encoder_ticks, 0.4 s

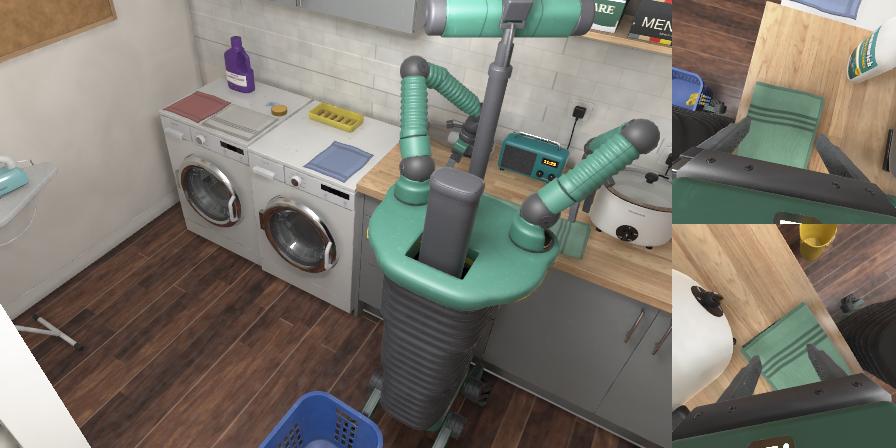R joints 58 38 58 120 -51 52 -38, 420 -288 1031, -3 -10 -99, -94 34 -1, 76. L joints 44 40 68 123 -59 65 -30, 410 196 1052, -1 26 -97, 100 2 0, 110. Torso joints 751. Base. Camera -1240 -322 2205, 64 40 -66, 54 -84 1
2703,2484,2708,3411,1469,2636,1611,76,2549,2508,2818,3443,1374,2782,1704,110,751,0,0,2048

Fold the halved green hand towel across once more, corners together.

2697,2509,2662,3391,1490,2612,1760,76,2549,2509,2817,3444,1373,2781,1705,110,752,0,0,2048
